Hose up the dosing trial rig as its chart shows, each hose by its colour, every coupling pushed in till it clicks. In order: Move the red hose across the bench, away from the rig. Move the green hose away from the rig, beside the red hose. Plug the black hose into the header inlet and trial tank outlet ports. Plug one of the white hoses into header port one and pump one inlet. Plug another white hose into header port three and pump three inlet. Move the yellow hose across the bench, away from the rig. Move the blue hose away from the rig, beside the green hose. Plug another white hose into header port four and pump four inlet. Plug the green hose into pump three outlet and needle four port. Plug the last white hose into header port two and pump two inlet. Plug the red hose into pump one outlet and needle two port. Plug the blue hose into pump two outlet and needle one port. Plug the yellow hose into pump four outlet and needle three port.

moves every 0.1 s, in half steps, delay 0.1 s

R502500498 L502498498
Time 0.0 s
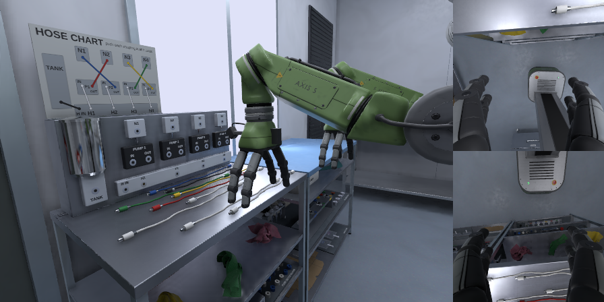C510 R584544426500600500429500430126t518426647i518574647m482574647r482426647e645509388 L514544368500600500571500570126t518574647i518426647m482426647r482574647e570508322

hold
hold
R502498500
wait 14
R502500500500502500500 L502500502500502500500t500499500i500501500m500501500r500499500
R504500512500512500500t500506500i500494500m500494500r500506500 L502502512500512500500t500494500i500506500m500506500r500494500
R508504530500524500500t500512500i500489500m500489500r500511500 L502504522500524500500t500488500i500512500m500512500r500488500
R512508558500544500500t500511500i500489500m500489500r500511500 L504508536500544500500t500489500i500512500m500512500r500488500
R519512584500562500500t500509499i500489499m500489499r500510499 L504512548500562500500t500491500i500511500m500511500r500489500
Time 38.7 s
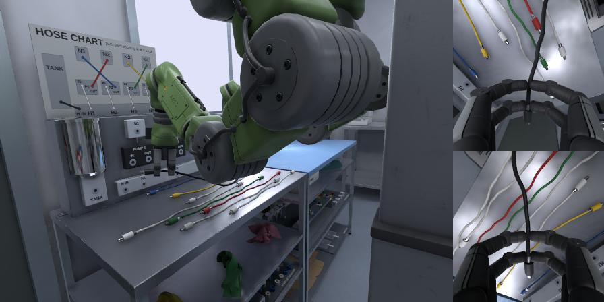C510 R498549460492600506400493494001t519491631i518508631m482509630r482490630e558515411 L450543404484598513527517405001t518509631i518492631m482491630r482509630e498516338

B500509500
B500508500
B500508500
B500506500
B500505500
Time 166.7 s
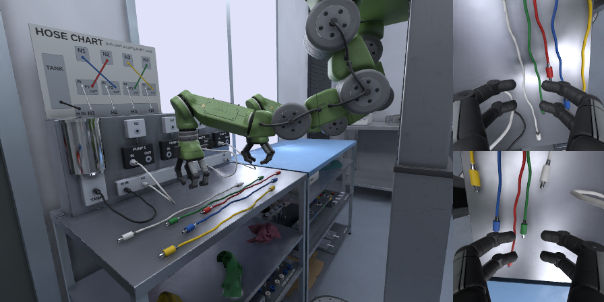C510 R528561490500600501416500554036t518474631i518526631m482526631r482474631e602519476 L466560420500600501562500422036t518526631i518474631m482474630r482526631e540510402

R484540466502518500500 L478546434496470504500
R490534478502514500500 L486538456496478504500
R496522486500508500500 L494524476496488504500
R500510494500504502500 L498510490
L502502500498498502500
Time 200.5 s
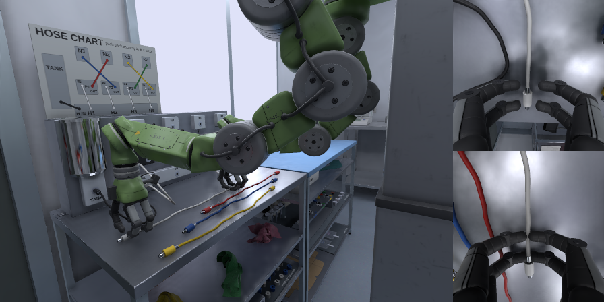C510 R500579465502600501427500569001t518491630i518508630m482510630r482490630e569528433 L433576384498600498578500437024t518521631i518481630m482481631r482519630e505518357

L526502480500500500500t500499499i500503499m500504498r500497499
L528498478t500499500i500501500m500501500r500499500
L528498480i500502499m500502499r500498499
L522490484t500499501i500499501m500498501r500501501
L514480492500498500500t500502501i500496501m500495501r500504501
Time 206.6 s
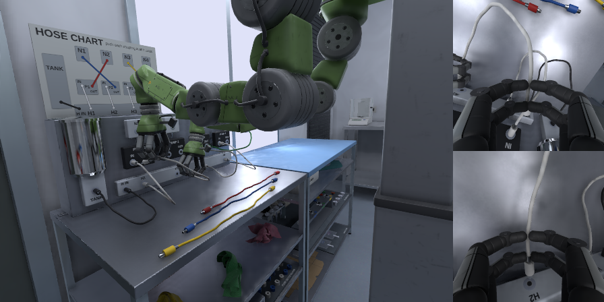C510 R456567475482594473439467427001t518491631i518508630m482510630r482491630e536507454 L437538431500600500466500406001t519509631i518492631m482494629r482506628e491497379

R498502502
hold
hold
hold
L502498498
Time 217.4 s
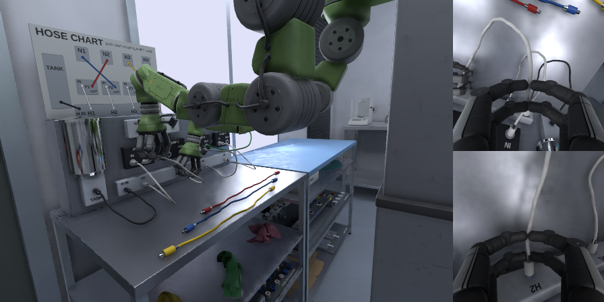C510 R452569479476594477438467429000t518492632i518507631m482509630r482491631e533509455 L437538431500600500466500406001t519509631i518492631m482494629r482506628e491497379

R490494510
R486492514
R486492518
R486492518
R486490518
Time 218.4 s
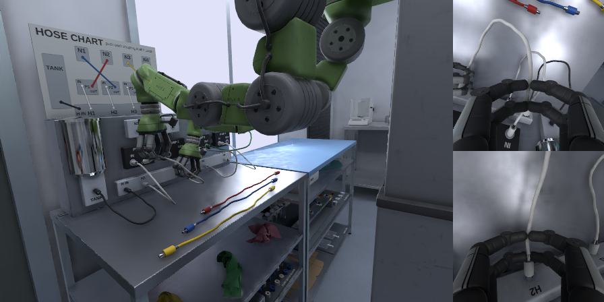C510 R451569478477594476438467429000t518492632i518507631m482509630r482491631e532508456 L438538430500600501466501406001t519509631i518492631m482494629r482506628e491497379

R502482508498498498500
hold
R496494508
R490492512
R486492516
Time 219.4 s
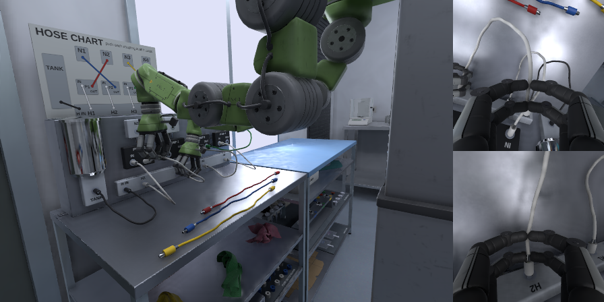C510 R451568479478594475437467429000t518492632i518507631m482509630r482491631e531506457 L438538430500600501466500406001t519509631i518492631m482494629r482506628e491497379

hold
hold
R496490510
R502492502
hold
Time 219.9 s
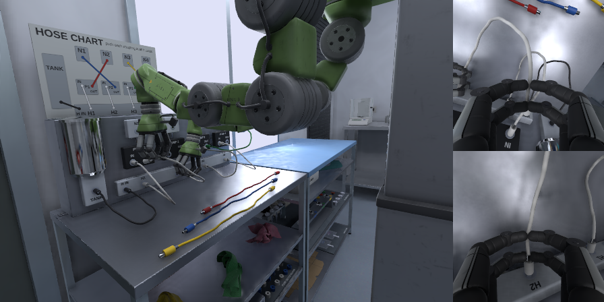C510 R452567479478594476438467429000t518492632i518507631m482509630r482491631e532507456 L438538431500600500466500406001t519509631i518492631m482494629r482506628e491497379

R496496504
R490492510
R486492516
R484492518
hold
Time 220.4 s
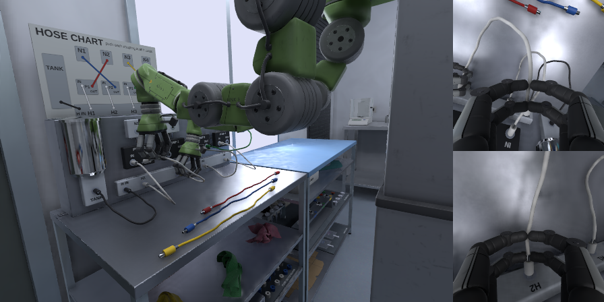C510 R451568479478594475438467429000t518492632i518507631m482509630r482491631e532507456 L438537430500600501466501406001t519509631i518492631m482494629r482506628e491497379

R484494518
hold
hold
hold
R494490508
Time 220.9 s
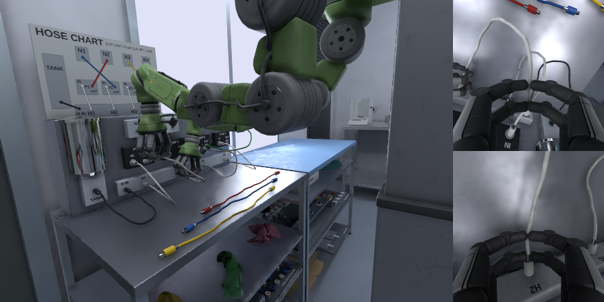C510 R451569479478594475437467429000t518492632i518507631m482509630r482491631e531506457 L438538430500600501466501406001t519509631i518492631m482494629r482506628e491497379

R502492500
hold
R496498504
R490492508
R486490514
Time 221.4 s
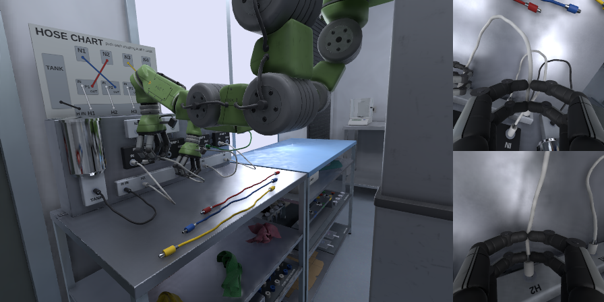C510 R451569478478594475438467429000t518492632i518507631m482509630r482491631e532508456 L437538431500600500466500406001t519509631i518492631m482494629r482506628e491497379

R484490516
R484492518
hold
hold
hold
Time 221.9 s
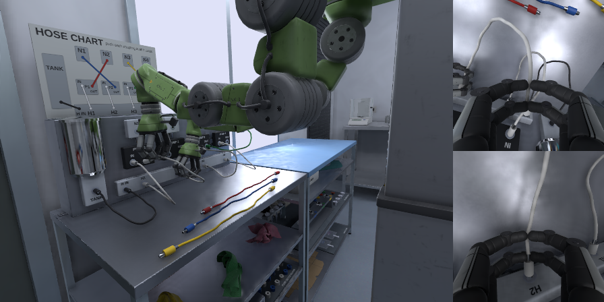C510 R451569478479594475437467430000t518492632i518507631m482509630r482491631e531506457 L438538430500600501466500406001t519509631i518492631m482494629r482506628e491497379

hold
hold
R496486510
R504486506
hold
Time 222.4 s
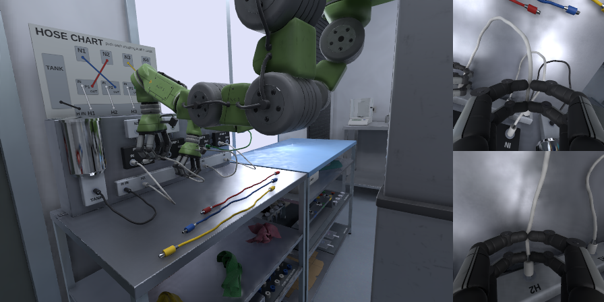C510 R451569478478594475437467429000t518492632i518507631m482509630r482490631e532507456 L438538430500600501466500406001t519509631i518492631m482494629r482506628e491497379

R496496506
R490494510
R486492516
R486492518
R486490518
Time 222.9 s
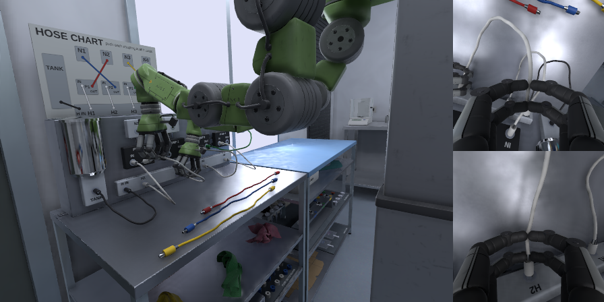C510 R451569479479594475438467429000t518492632i518507631m482509630r482491631e531507456 L438538430500600501466501406001t519509631i518492631m482494629r482506628e491497379

hold
hold
R496490508
R504488502
hold
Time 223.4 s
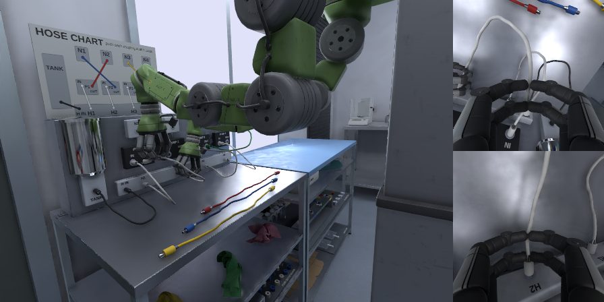C510 R452568479478594475438467429000t518492631i518507631m482509630r482491631e532507456 L438538431500600500466500406001t519509631i518492631m482494629r482506628e491497379

R498496504
R490494508
R484492514
R484492516
R484490518
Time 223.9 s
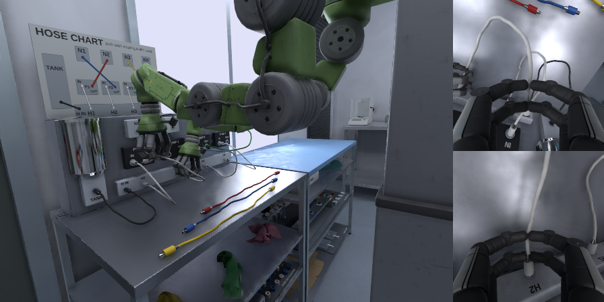C510 R451568478479594475437467429000t518492631i518507631m482509630r482490631e531507456 L438538430500600501466501406001t519509631i518492631m482494629r482506628e491497379

hold
hold
hold
hold
hold
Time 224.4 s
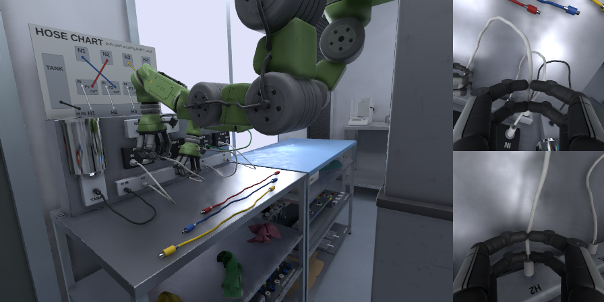C510 R451569478479594475437467430000t518492631i518507631m482509630r482490631e531507457 L438538430500600501466500406001t519509631i518492631m482494629r482506628e491497379

hold
R500490504500498498500
R514494492500496498500
R518500486
R518500484498498498500
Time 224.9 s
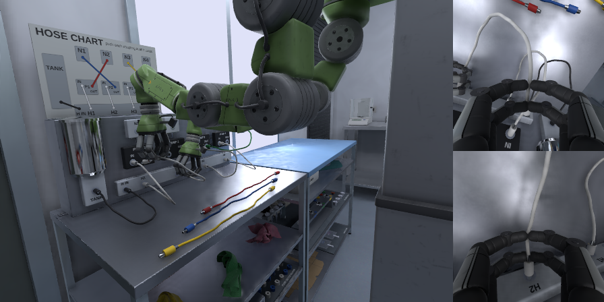C510 R452568478479594475438467429000t518492631i518507631m482509630r482491631e532507456 L437538431500600500466500406001t519509631i518492631m482494629r482506628e491497379

R514494488
R510496492t500510493i500485491m500487492r500515491
R506498496t500507496i500490495m500491496r500510495
hold
Rt500507495i500490494m500491495
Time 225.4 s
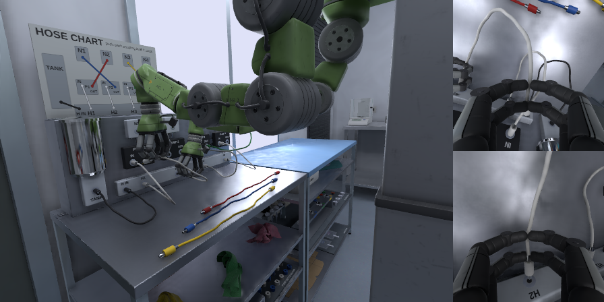C510 R455568476480594474438467428000t518492632i518507631m482509631r482490631e534509454 L438538431500600501466500406001t519509631i518492631m482494629r482506628e491497379

hold
hold
hold
hold
hold
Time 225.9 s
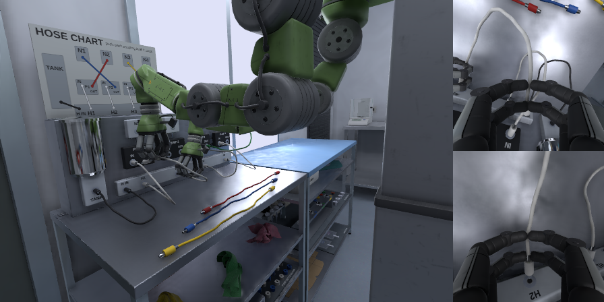C510 R454568476480594474438467429000t518492632i518507631m482509631r482490631e534509454 L437538431500600500466500406001t519509631i518492631m482494629r482506628e491497379

hold
R494502506498498498500
R486502510498496496500
R484498514498498498500i500489493m500490494r500511493
R488498512t500509494i500487492m500488493r500513492
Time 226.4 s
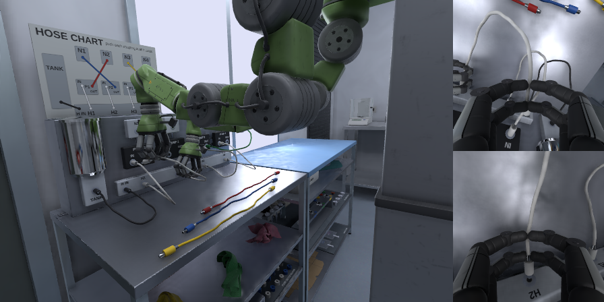C510 R452569478483594472439467428000t518492632i518507631m482509631r482490631e531507456 L437538431500600500466500406001t519509631i518492631m482494629r482506628e491497379

R492496508t500508494i500488493m500489494r500512493
R496496506t500507495i500490494m500491495r500510494
Rt500508494i500488493m500489493r500512493
Ri500489493m500490494
Rt500509494i500487492m500488493r500513492
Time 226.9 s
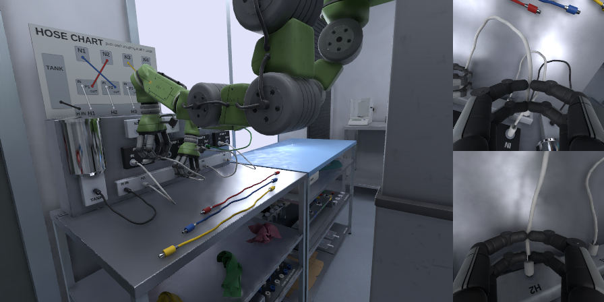C510 R451569479482594472439467428000t518492632i518507631m482509631r482490631e529504458 L438538431500600500466500406001t519509631i518492631m482494629r482506628e491497379

Rt500510493i500485491m500486492r500515491
Rt500511492i500484489m500485490r500517489
Rt500512491i500482488m500484489
R494496504t500514490i500481487m500482488r500520487
R488494510
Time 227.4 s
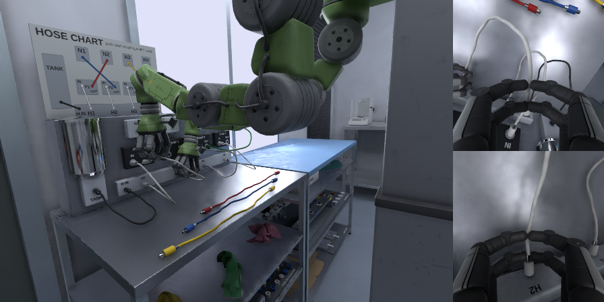C510 R451569479482594472439467428000t518492632i518507631m482509630r482491631e529504458 L438538431500600500466500406001t519509631i518492631m482494629r482506628e491497379

R488494512
R488494512i500480486
hold
hold
R492494510
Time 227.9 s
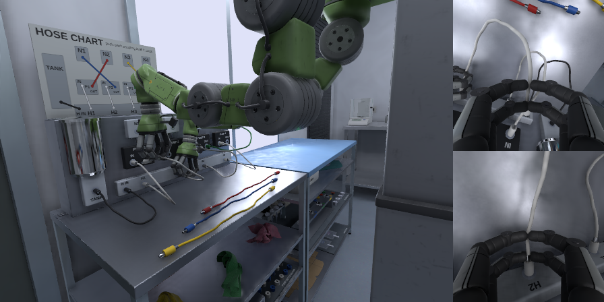C510 R449569480482594472439467428000t518492632i518507631m482509630r482491631e526502460 L438538431500600500466500406001t519509631i518492631m482494629r482506628e491497379

R492492512
hold
R490492510
hold
hold
hold
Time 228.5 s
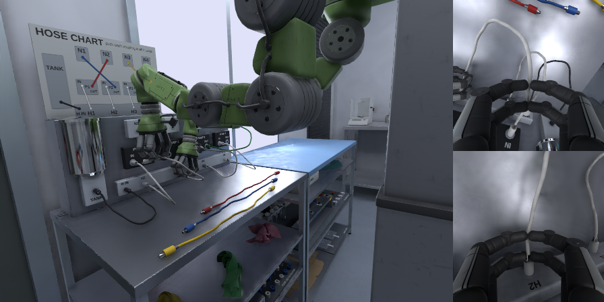C510 R449569480483594471438467428000t518492632i518507631m482509630r482491631e526501460 L438538431500600500466500406001t519509631i518492631m482494629r482506628e491497379

Rm500482488
hold
R492494510t500510492i500485490m500486491r500516490
Rt500500496i500497496m500497497r500504496
R494494508t500490499i500510499m500508500r500492499
R498494506t500488500i500513500m500511501r500490500
R502488502t500489501i500514501m500512501r500489500
R514482496t500496500i500507501m500508500r500493500
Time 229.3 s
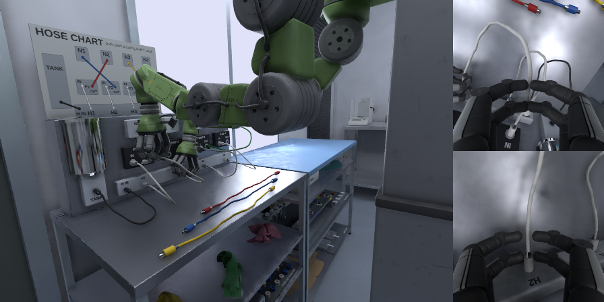C510 R448568481482594472439467428013t518484631i518513630m482515630r482484631e526501460 L437538431500600500466500406001t519509631i518492631m482494629r482506628e491497379

R532468492502500500500m500503500r500498500 L508496498
R550452492504504498500t500501500i500499500m500499500r500501500 L510496500500502500500
R572446488506508496500t500495500i500505500m500503500r500497500 L514496508500506500500
R592446483508512494500t500494500i500506500m500505500r500495500 L516498516500510500500
R604450481510516490500m500505500 L518500520500512502500
